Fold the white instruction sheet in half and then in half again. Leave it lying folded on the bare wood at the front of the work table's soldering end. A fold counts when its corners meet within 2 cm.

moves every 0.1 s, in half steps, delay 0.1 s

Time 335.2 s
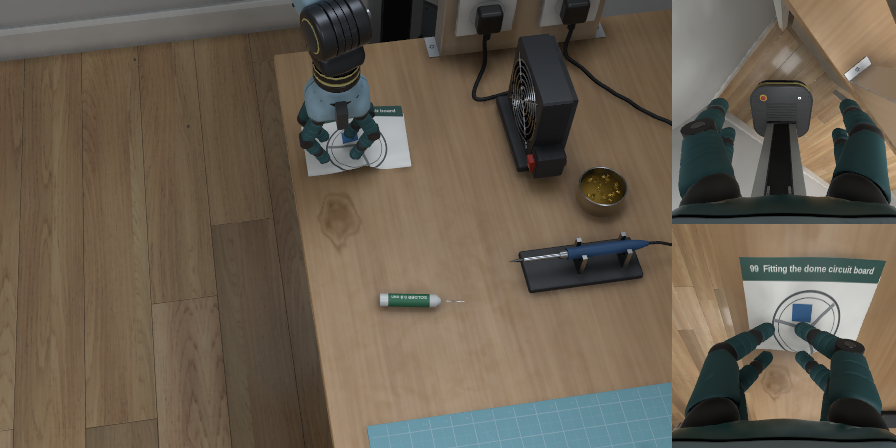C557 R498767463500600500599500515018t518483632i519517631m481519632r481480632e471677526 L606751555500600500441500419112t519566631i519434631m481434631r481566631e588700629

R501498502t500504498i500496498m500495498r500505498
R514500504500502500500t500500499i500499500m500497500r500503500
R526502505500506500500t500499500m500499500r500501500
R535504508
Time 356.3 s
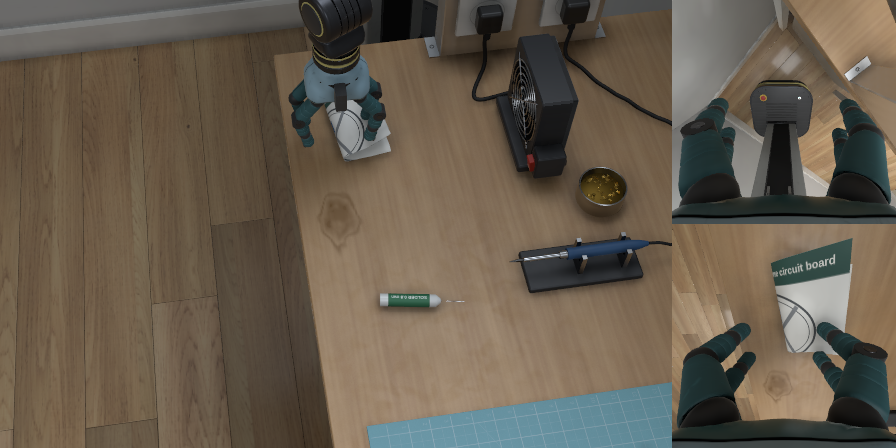C557 R497763468500600500599500512070t519457631i519543631m481543631r481458631e465668524 L606751555500600500441500419112t519566631i519434631m481434631r481566631e588700629

R489450502
R504452502
R516458504e493494509
R516472504e499502505
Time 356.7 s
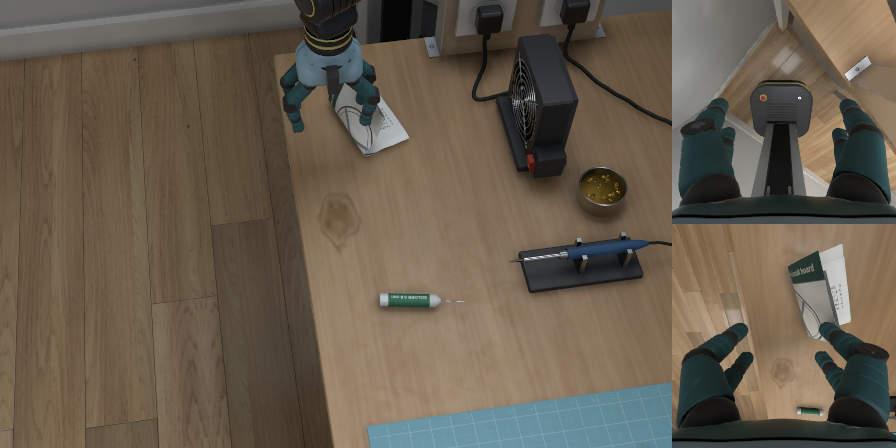C557 R496755468500600500599500512074t519455631i519544631m481545631r481455631e462664526 L606751555500600500441500419112t519566631i519434631m481434631r481566631e588700629

R509486504
hold
hold
hold
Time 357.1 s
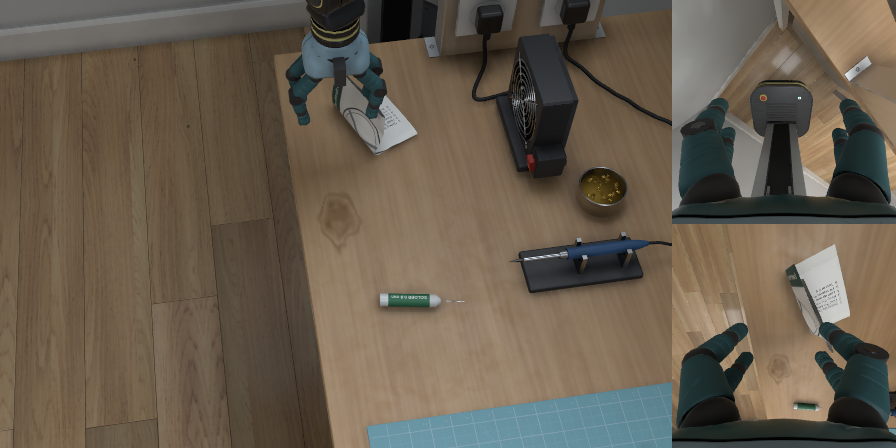C557 R498753468500600500599500512074t519455631i519545631m481545631r481455631e461664527 L606751555500600500441500419112t519566631i519434631m481434631r481566631e588700629

R502498503500492500500t500505500i500495500m500495500r500505500
R506498506500482500500e501508506
R507496508500478500500r500505500e504516511
R509496507500476500500t500505500i500495500m500495500r500505500e503514510
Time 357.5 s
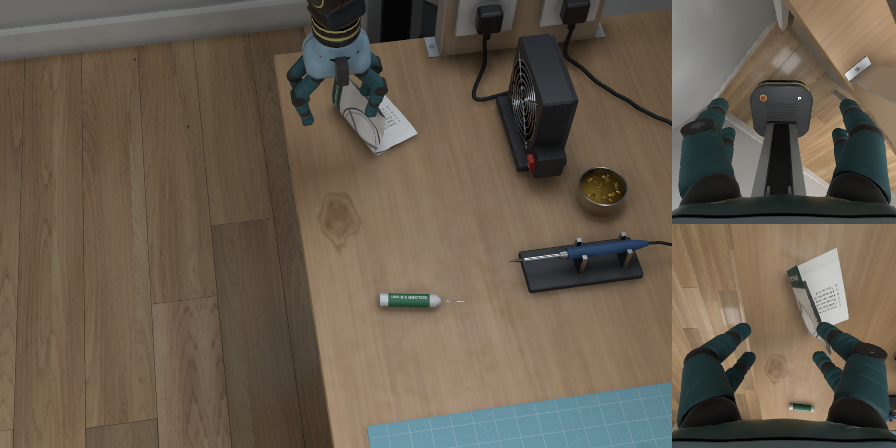C557 R498753468500600500598500518066t519459631i519541631m481541631r481459631e461664527 L606751555500600500441500419112t519566631i519434631m481434631r481566631e588700629

R507496508500476500500t500505500i500495500m500495500r500505500
R509498507500476500500t500505500i500495500m500495500r500505500
R507498508500476500500t500505500i500495500m500495500r500505500
R507498508500476500500t500505500i500495500m500495500r500505500
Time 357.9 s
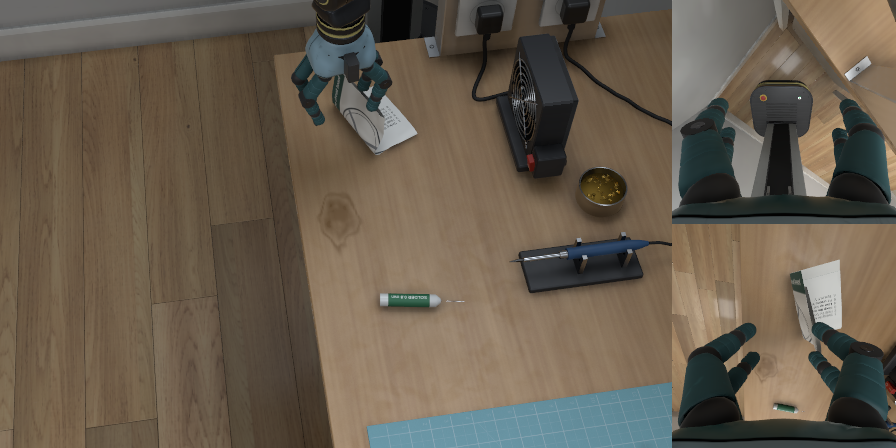C557 R499752469500600500595500533056t519464631i519536631m481536631r481464631e462666528 L606751555500600500441500419112t519566631i519434631m481434631r481566631e588700629

R507496508499476498500t500505500i500495500m500495500r500505500
R507496508499476498500t500505500i500495500m500495500r500505500
R509496507500478500500t500505500i500495500m500495500r500505500e502504503
R509496507500478500500t500505500i500495500m500495500r500505500e505514509
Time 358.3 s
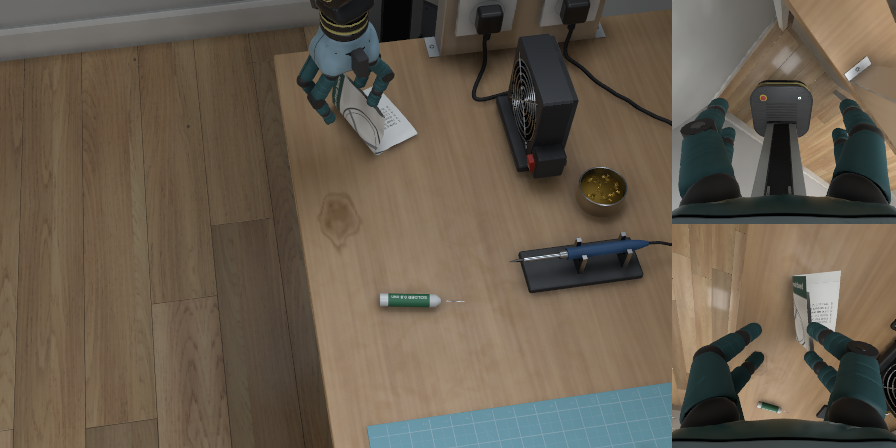C557 R501752470501600500589500546045t519470631i519531631m481531631r481469631e461665528 L606751555500600500441500419112t519566631i519434631m481434631r481566631e588700629

Rt500505500i500495500m500495500r500505500e505514509
R502502503500492500500t500506500i500495500m500495500r500505500
R501516502t500506500i500494500m500494500r500505500
R502530503t500506500i500494500m500494500r500505500
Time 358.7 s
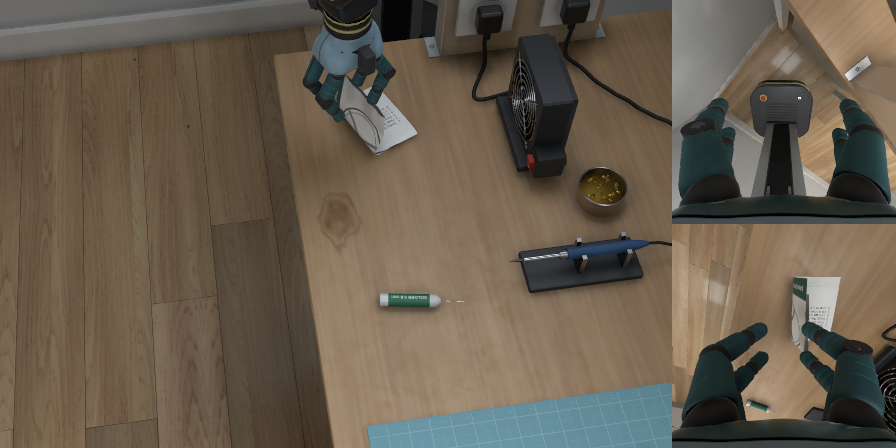C557 R502752471500600500585500553033t519476631i519526631m481526631r481474631e462666529 L606751555500600500441500419112t519566631i519434631m481434631r481566631e588700629

R507538508t500506500i500494500m500494500r500505500
R512536509t500506500i500494500m500494500r500505500
R520530514t500506500i500494500m500494500r500505500
R525524518t500506500i500494500m500494500r500505500
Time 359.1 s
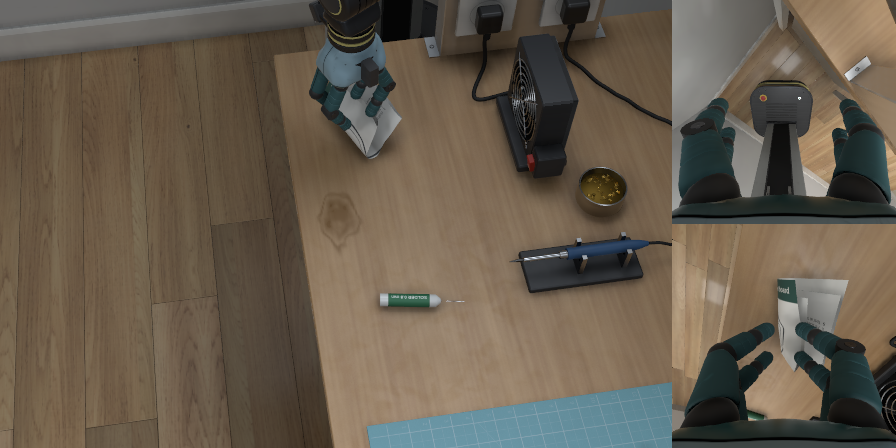C557 R503759471500600501585500553019t519484631i519519631m481519631r481480631e464669528 L606751555500600500441500419112t519566631i519434631m481434631r481566631e588700629

R526524520t500506500i500494500m500494500r500505500
R522526517t500506500i500494500m500494500r500505500
R514534513t500506500i500494500m500494500r500505500e511510491
R509536507t500506500i500494500m500494500r500505500e513510490
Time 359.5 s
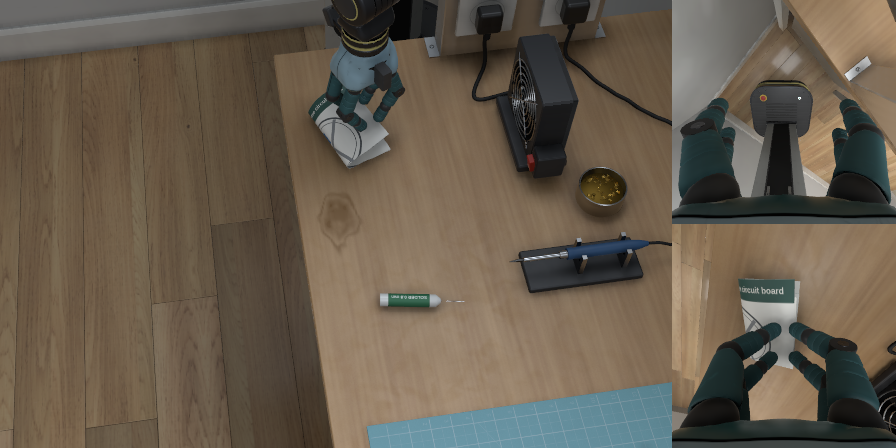C557 R507764474500600500584500554005t519491631i519512631m481512631r481485631e466672528 L606751555500600500441500419112t519566631i519434631m481434631r481566631e588700629

R502528503t500506500i500494500m500494500r500505500e509506492
Rt500506500i500494500m500494500r500505500
Ri500494500m500494500r500505500
Ri500492499m500494500r500505500
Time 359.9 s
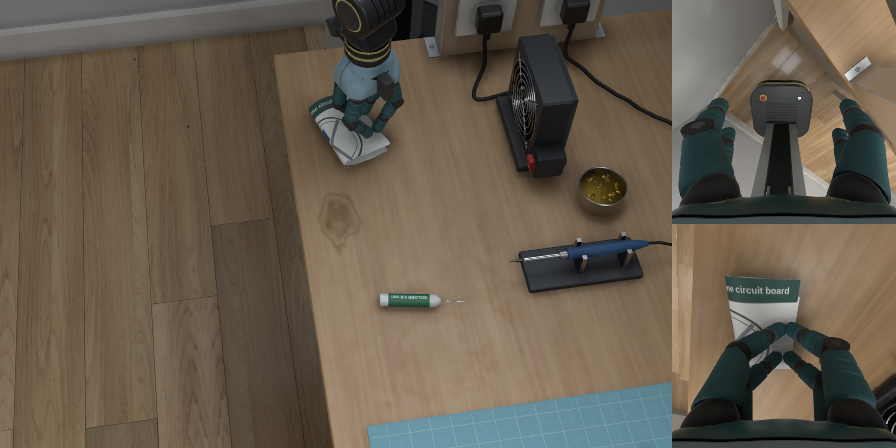C557 R508768475500600500584500554000t518496632i519509633m481506631r481491631e468673526 L606751555500600500441500419112t519566631i519434631m481434631r481566631e588700629

Rr500506499
R499498503498500501500t500504498i500492498r500507499
R499498503493500511500r500508499
R499498503485500522500t500497498i500500497m500503498r500501499
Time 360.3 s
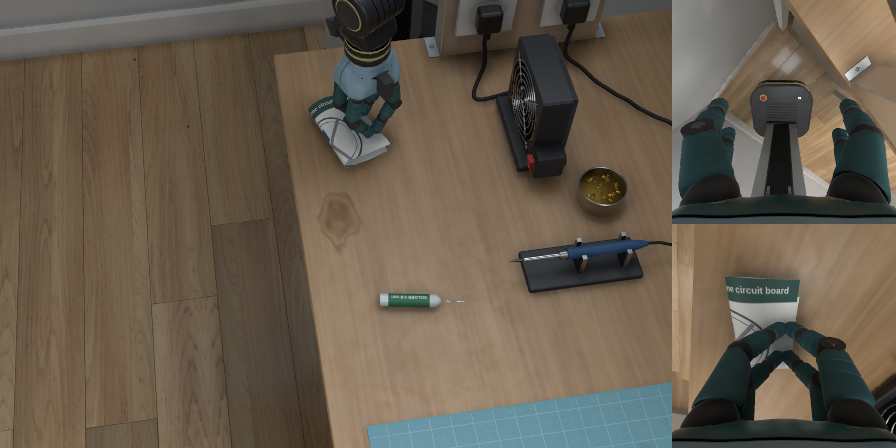C557 R508768475500600500585500553000t518495633i519508634m481505633r481492633e468673526 L606751555500600500441500419112t519566631i519434631m481434631r481566631e588700629

R499496503482500529500t500493498i500504497m500506498r500496498
R498494501480500530500t500498499i500500498m500501498r500500498
R495494499485500522500t500491500i500508499m500508499r500492499
R494496497490500515500t500495500i500505500m500505500r500495500
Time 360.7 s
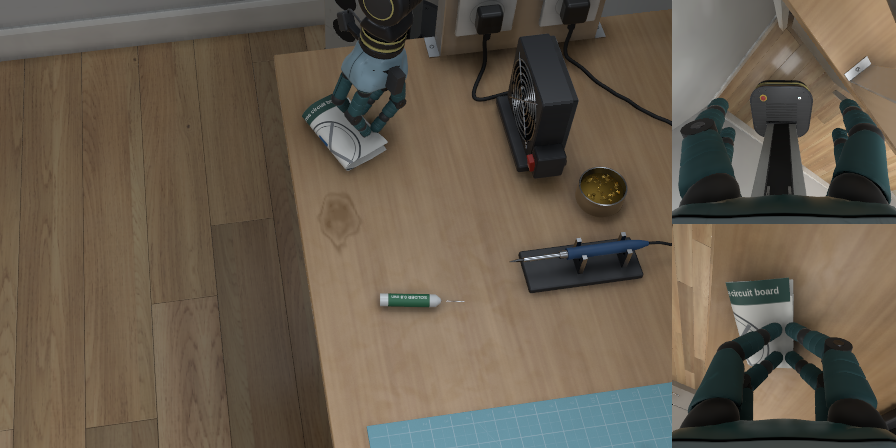C557 R507768474483598490583520552002t519491631i519509631m481509631r481491631e469674525 L606751555500600500441500419112t519566631i519434631m481434631r481566631e588700629

R491496496t500489500i500511500m500511500r500489500
R488496495498500501500t500496500i500504500m500505500r500495500
R488496495501500497500t500490500i500511500m500511500r500489500
R488498495502500496500t500496500i500505500m500505500r500495500
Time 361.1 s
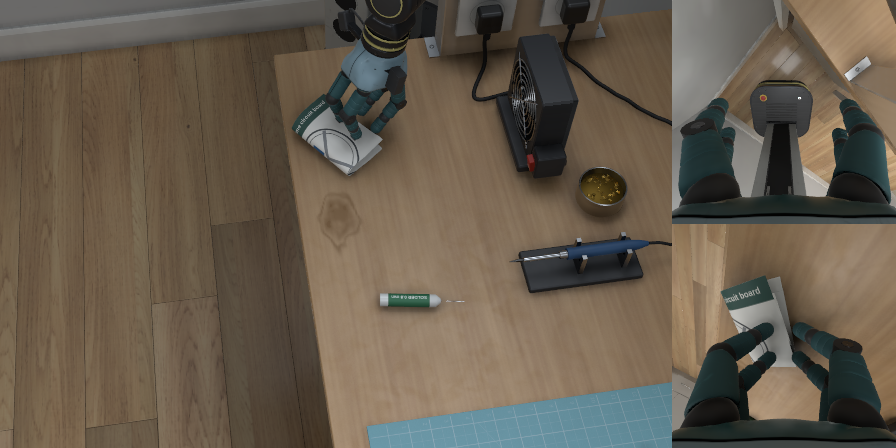C557 R505767473479597487582524552019t519482631i519517631m481517631r481483631e469674525 L606751555500600500441500419112t519566631i519434631m481434631r481566631e588700629

R491498496502500496500t500490500i500511500m500511500r500489500
R488498495t500496500i500504500m500505500r500496500
R489500497498500501500t500492500i500509500m500509500r500491500
R489502497498500504500
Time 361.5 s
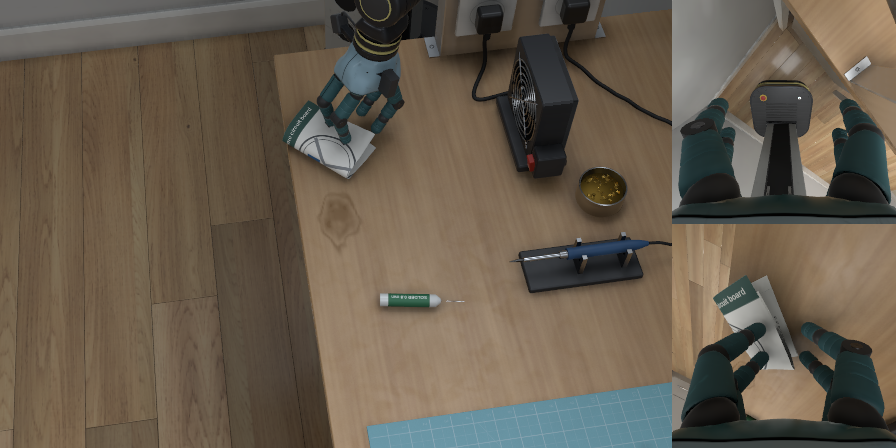C557 R503767472481597488582522552037t519473632i519526631m481526631r481474631e468673525 L606751555500600500441500419112t519566631i519434631m481434631r481566631e588700629

R493506500495500507500
R495508499494500510500
R495508499493500511500
R497508499493500511500
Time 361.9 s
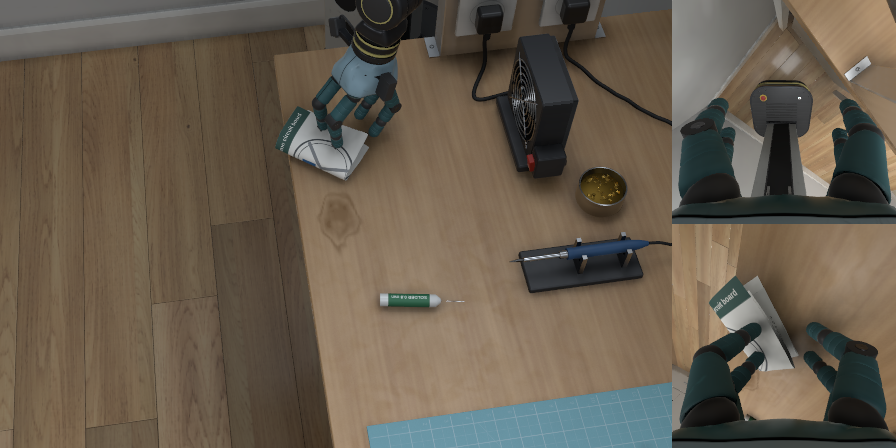C557 R502768471477596486581527551047t519469632i519531631m481531631r481469631e469674525 L606751555500600500441500419112t519566631i519434631m481434631r481566631e588700629

R497506499493500511500
R498506501493500509500
R499502503494500506500
R499502503
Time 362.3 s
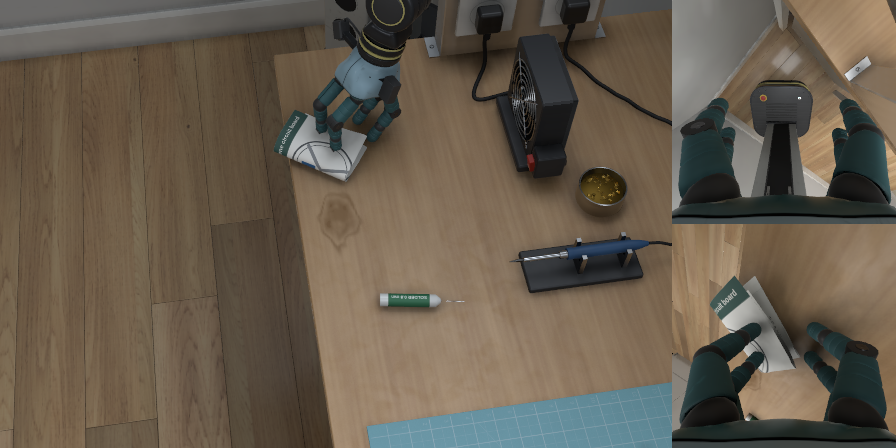C557 R502769471471594482579534550047t519469632i519532631m481531631r481468631e471675524 L606751555500600500441500419112t519566631i519434631m481434631r481566631e588700629

hold
Ri500501500m500501500
hold
R497502502500500500500
R497500502505500493500
R497496502510500485500
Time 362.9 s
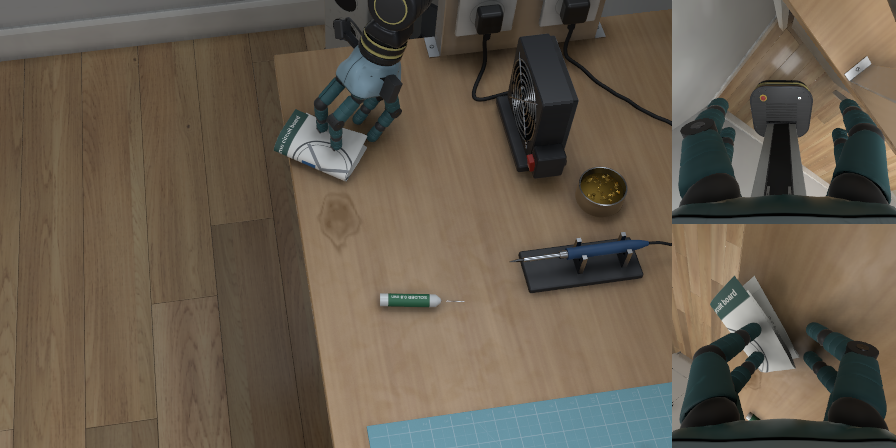C557 R502770471471594481579535550046t519469632i519531631m481531631r481468631e471676524 L606751555500600500441500419112t519566631i519434631m481434631r481566631e588700629

R501492502515500478500m500502500
R508488502517500474500m500501500
R521488504520500470500
R533488504519500468500
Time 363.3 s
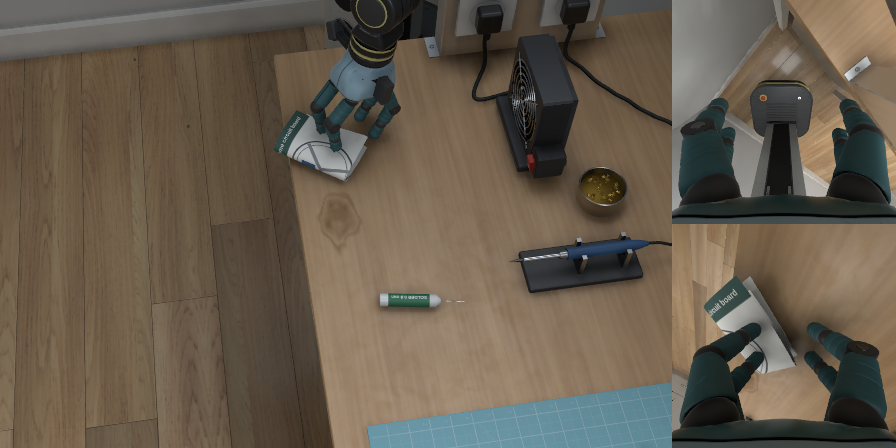C557 R502769471482598489583522552047t519469632i519532631m481532631r481468631e469673525 L606751555500600500441500419112t519566631i519434631m481434631r481566631e588700629

R547488505520500467500
R557490506520500467500
R562488508520500467500
R561490509519500468500
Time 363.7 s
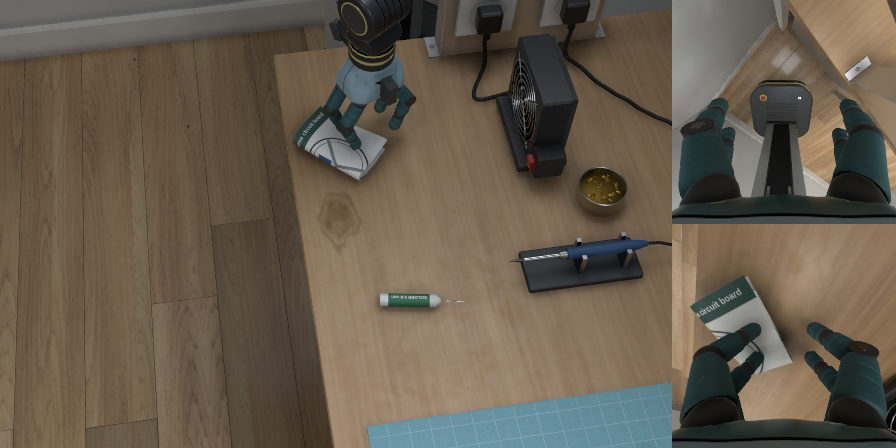C557 R510767472501600501585499553047t519469632i519532631m481532631r481468631e469673524 L606751555500600500441500419112t519566631i519434631m481434631r481566631e588700629

R551490507516500472500
R538492506512500477500
R525492504510500482500
R515494503506500487500
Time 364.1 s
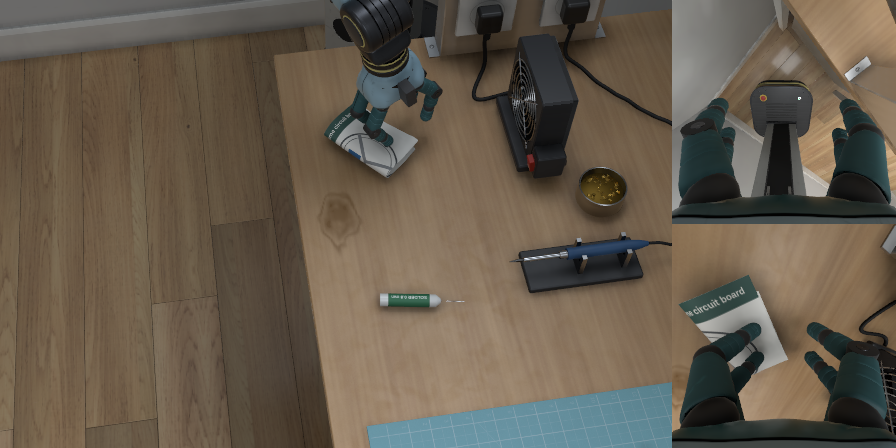C557 R520766473518598511583479552047t519469632i519532631m481532631r481468631e472676523 L606751555500600500441500419112t519566631i519434631m481434631r481566631e588700629

R506496503505500493500
hold
hold
hold
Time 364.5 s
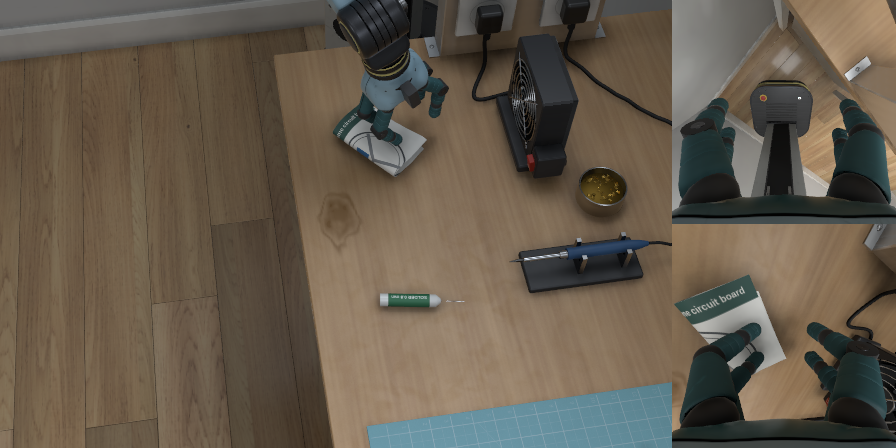C557 R522765473524596515581472551047t519469632i519532631m481532631r481468631e473677523 L606751555500600500441500419112t519566631i519434631m481434631r481566631e588700629

R499498503489504493500
R498496504479508487500
R494494506472518484500
R494492501473528486500m500499500r500501500
